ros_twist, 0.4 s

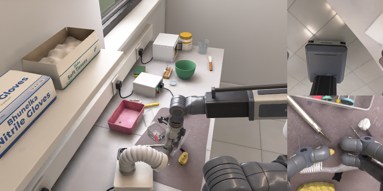R 455 -534 9, -1 -11 -99, -89 -45 6, 12, tips 0 -15 129, 12 15 131, -12 14 130. L 666 -81 248, 0 0 -100, 0 -100 0, 126, tips 0 75 145, 12 -74 147, -12 -74 147. Camera 882 68 856, -35 -71 -61, -89 46 -3

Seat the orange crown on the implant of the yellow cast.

right_twist: {linear: {x: 0.005, y: 0.006, z: -0.002}, angular: {x: 0.06, y: 0.00, z: 0.00}}
right_gripper: {position: 0.017}
right_thumb: {thumb_x: 0.000, thumb_y: -0.006, thumb_z: 0.001}
right_index: {index_x: 0.000, index_y: 0.002, index_z: -0.002}
right_middle: {middle_x: 0.000, middle_y: 0.005, middle_z: -0.002}
left_twist: {linear: {x: 0.000, y: 0.000, z: 0.000}, angular: {x: 0.00, y: 0.00, z: 0.00}}
left_gripper: {position: 0.126}
left_thumb: {thumb_x: 0.000, thumb_y: 0.000, thumb_z: 0.000}
left_index: {index_x: 0.000, index_y: 0.000, index_z: 0.000}
left_middle: {middle_x: 0.000, middle_y: 0.000, middle_z: 0.000}
